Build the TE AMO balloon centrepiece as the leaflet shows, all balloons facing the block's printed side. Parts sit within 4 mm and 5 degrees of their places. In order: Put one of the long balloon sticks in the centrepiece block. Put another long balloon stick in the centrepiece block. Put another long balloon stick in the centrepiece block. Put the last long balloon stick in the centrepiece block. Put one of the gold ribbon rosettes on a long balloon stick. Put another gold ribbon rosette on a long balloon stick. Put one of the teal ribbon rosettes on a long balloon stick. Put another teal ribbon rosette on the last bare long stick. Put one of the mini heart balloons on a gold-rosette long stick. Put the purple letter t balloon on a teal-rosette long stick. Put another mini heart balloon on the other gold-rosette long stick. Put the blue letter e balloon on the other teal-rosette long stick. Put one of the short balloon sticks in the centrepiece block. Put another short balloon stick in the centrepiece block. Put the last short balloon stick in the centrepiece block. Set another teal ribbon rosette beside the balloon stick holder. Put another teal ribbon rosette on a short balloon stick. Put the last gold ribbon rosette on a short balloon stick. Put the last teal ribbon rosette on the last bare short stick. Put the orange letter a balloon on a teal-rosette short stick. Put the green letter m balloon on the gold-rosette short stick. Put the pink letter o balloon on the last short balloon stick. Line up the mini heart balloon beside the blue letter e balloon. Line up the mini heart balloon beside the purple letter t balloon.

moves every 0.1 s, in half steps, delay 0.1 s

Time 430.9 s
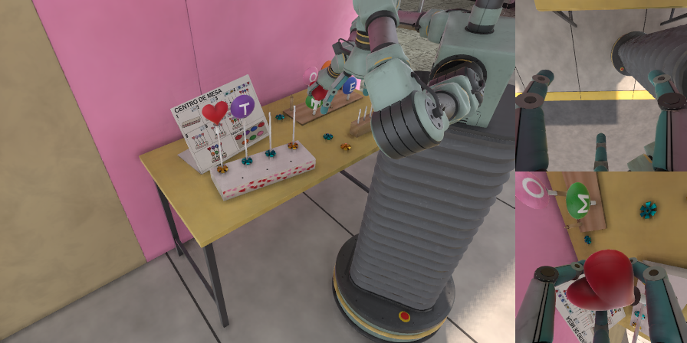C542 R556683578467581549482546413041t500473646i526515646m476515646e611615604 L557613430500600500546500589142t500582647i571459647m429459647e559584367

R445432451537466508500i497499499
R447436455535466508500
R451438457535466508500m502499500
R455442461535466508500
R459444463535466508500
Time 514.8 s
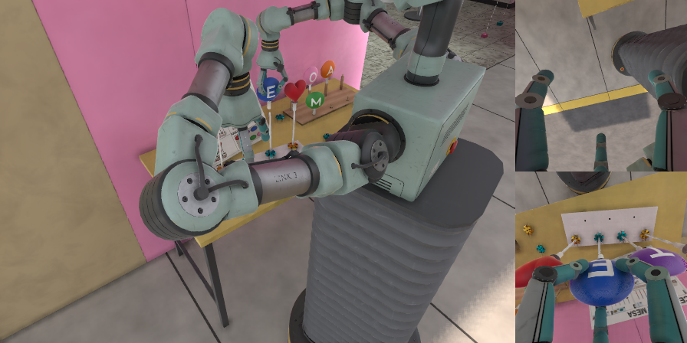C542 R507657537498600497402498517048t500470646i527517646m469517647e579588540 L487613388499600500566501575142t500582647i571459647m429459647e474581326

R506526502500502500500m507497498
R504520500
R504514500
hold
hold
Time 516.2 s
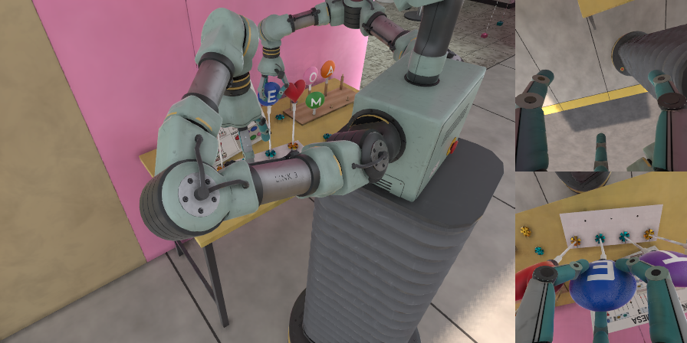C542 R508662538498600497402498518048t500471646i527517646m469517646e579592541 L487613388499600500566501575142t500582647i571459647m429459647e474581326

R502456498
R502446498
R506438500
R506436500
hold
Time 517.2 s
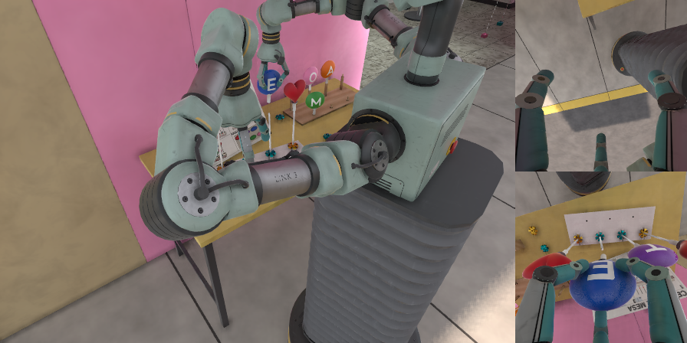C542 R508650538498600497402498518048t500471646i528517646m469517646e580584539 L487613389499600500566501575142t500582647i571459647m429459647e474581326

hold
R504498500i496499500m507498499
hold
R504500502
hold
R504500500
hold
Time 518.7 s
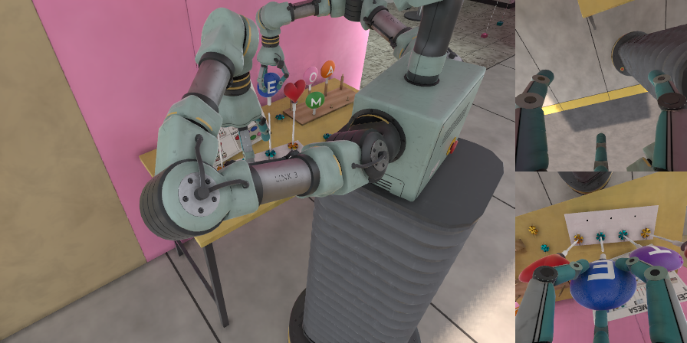C542 R508654537499600500402499518048t500471646i528516647m470518647e579585539 L487613388499600500566501575142t500582647i571459647m429459647e474581326

R500542494
R502534498
R504526500502500500500
R504520500
R504514500
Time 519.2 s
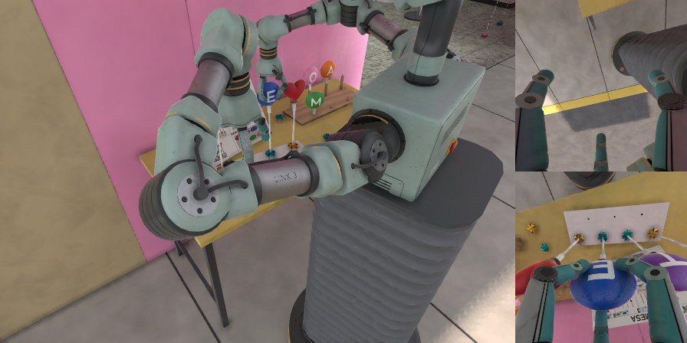C542 R507662537502600503402501518048t500471646i528516647m470518647e576590539 L487613388499600500566501575142t500582647i571459647m429459647e474581326

hold
hold
hold
hold
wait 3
R502508500
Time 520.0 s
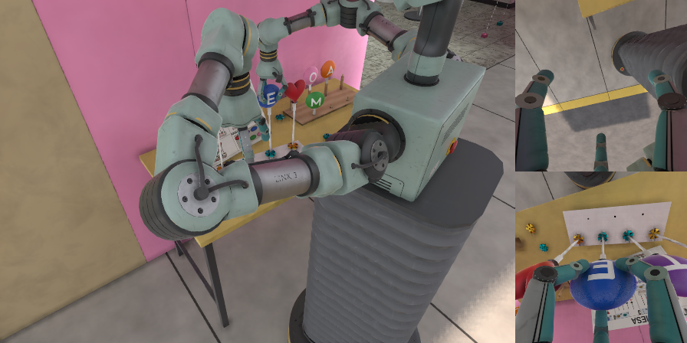C542 R507663536502600503402501518048t500471646i528516647m470518647e576590539 L487613388499600500566501575142t500582647i571459647m429459647e474581326

R504520500
R508524499500500502500
R514520499
R522512501502500504500
R524506500
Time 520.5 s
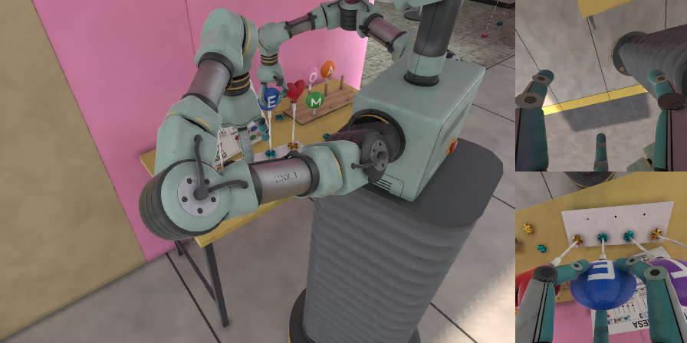C542 R508667536501600504402500518048t500471646i528516647m470518647e577593540 L486613388499600500566501575142t500582647i571459647m429459647e474581326

R520502501
R514500499500500502500
hold
Rt500501500i495500499m507496499
hold
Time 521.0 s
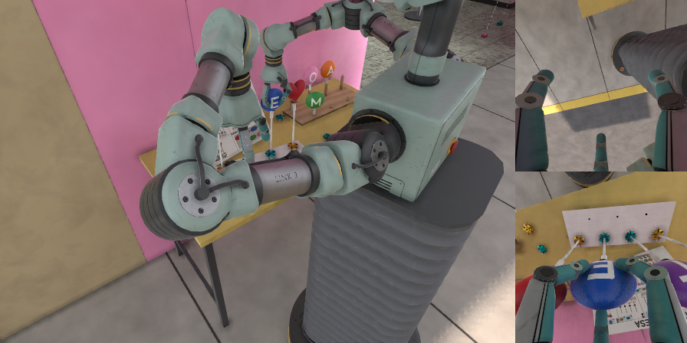C542 R510668536499600504402499518048t500471646i528516647m470518647e580593541 L487613388499600500566501575142t500582647i571459647m429459647e474581326

hold
Rm507496498
hold
hold
R500500502500500498500i497500499m506497499
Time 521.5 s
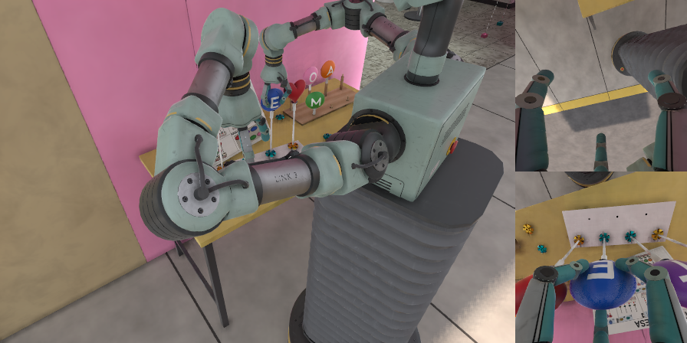C542 R511668536499600504402499518048t500471647i528516647m470517647e580593541 L487613388499600500566501575142t500582647i571459647m429459647e474581326

R496498502498500496500t500501500m505498499
R494498504498500494500i498500499
R494498504498500494500m504498499
R494498504498500494500t500500499i498500500
R494498504
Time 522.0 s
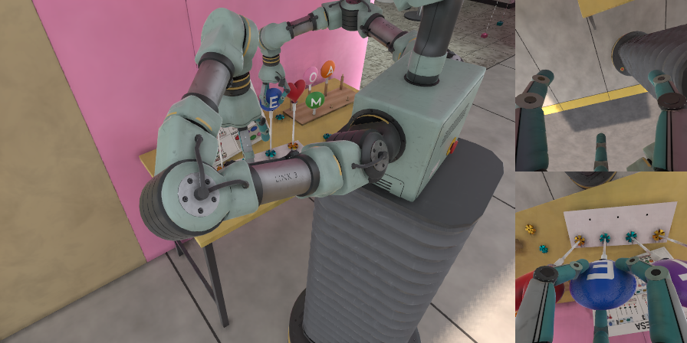C542 R509668537503600503402502518049t500471647i528516646m469518647e577593540 L487613388499600500566501575142t500582647i571459647m429459647e474581326

R496498502498500496500
R496498502498500494500i498501500
R494498502498500494500
R494500504498500494500
Rm503498499
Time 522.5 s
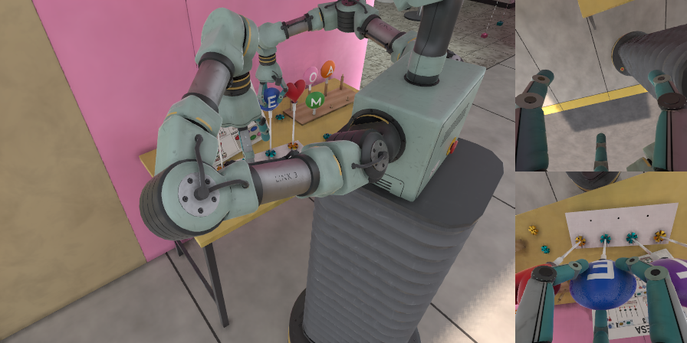C542 R508668538506600501402506517049t500470646i528516647m470517647e574593538 L487613388499600500566501575142t500582647i571459647m429459647e474581326

hold
hold
R504498500
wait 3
Ri499500500m503499500
Rm501500500
Rt500499500i501500500m499500500
Rt500498500i501501500m499500500
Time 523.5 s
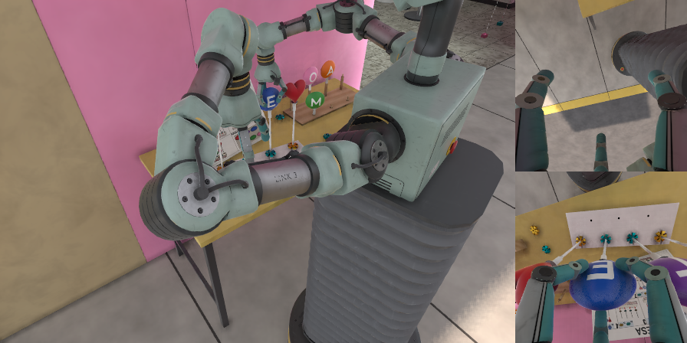C542 R507668538507600501402507518050t500470646i529516647m469518647e572594538 L487613388499600500566501575142t500582647i571459647m429459647e474581326

Rm499500500
hold
hold
Rt500495500i504502500m497502500
Rt500488501i509505500m492505500
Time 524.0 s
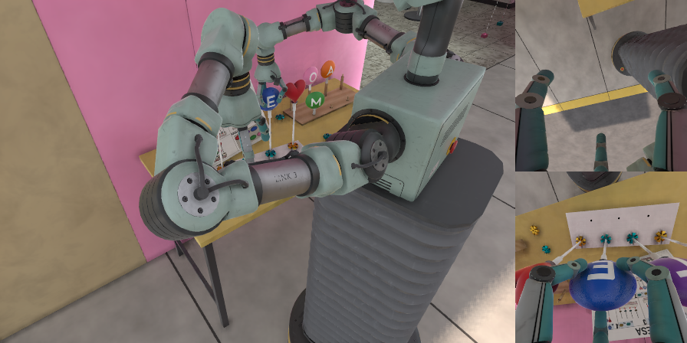C542 R507668538507600501402507517053t500468646i530517647m468518647e572594538 L487613388499600500566501575142t500582647i571459647m429459647e474581326

Rm494504500
hold
Rt500497500
hold
R504494500
R504478500
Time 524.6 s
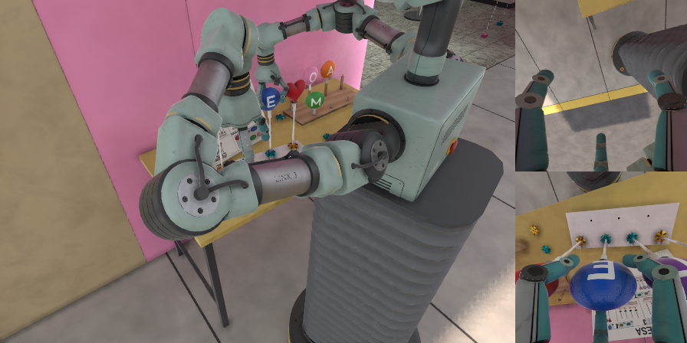C542 R507668538507600501402507518072t500456647i538522647m462522647e572594538 L487613388499600500566501575142t500582647i571459647m429459647e474581326

R504458502
R504436502
R504422500
R504420500
R504428500
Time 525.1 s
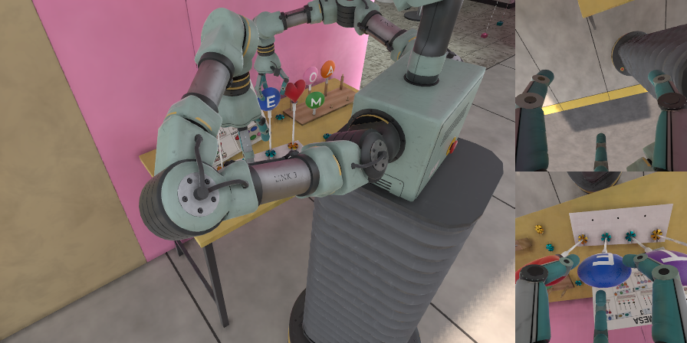C542 R507656538507600501402507518072t500456647i538522647m462522647e573587537 L487613388499600500566501575142t500582647i571459647m429459647e474581326

R504450500
hold
hold
hold
hold
hold
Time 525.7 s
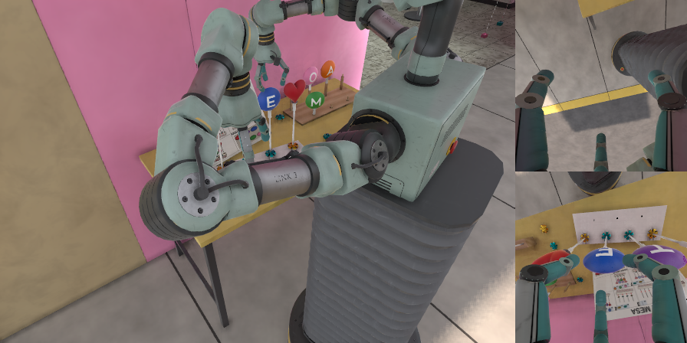C542 R507650538507600501402507518072t500456647i538522647m462522647e574584536 L487613388499600500566501575142t500582647i571459647m429459647e474581326

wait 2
R524486502
R549474507500504502500e541476513
R583462515500506502500
R608458521500508502500t500501500i499500500m501500500
R626466532500508502500t500506499i493496499m507497499
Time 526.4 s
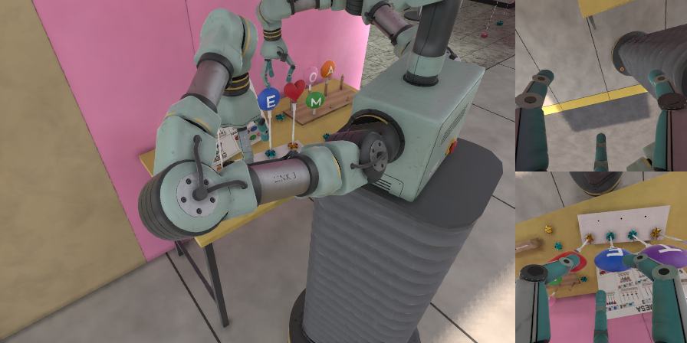C542 R515646539507600501402506519072t500456647i538522647m462522647e580580538 L486613388499600500566501575142t500582647i571459647m429459647e474581326

R635482541500510502500t500504500i497498500m503499500
R635502547498510502500t500504499i496498499m504498499
R632516552498510502500t500511498i487493497m513492497
R628532554498508502500t500501500i498499500m502499500
R624542558500508502500t500508499i490494498m510494498
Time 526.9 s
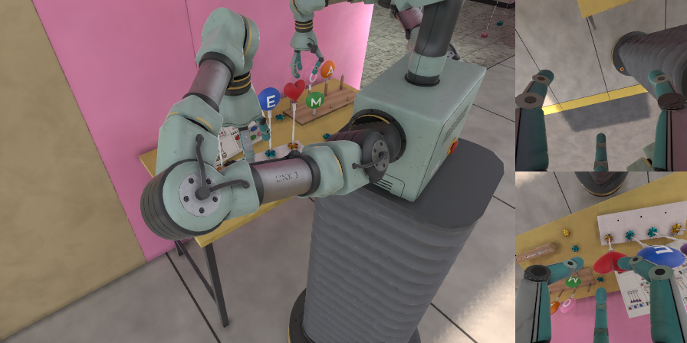C542 R541645548505600501403504526051t500465645i529517645m471517645e606579545 L487613389499600500566501575142t500582647i571459647m429459647e474581326

R620550558500508502500t500501501i501500502m499500502
R616556559500508502500t500504499i495497499m505497499
R612562557500508500500t500511497i486492495m514492495
R608566555500508500500t500503501i498499501m503499501
R604572555500506500500t500501502
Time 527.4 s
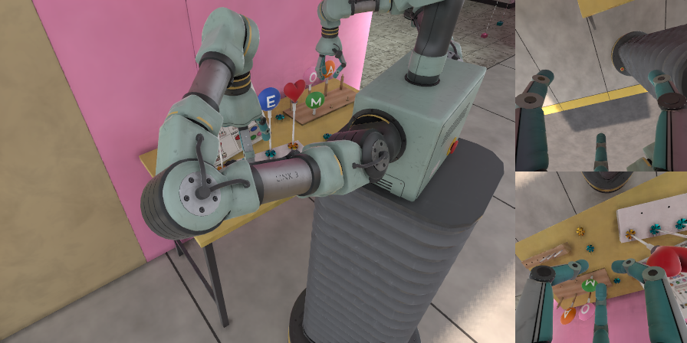C542 R565656560503600500405503531032t500473644i519511643m480511643e630589547 L487613389499600500566501575142t500582647i571459647m429459647e474581326

R602578555500506502500t500499501i501501502m499501502
R600582560500506502500t500510497i487493495m512493495
R598584562500508502500t500504500i497498500m502498500
R594584562502508502500m499500502
R592586560502508502500t500498501i502501502m498501502
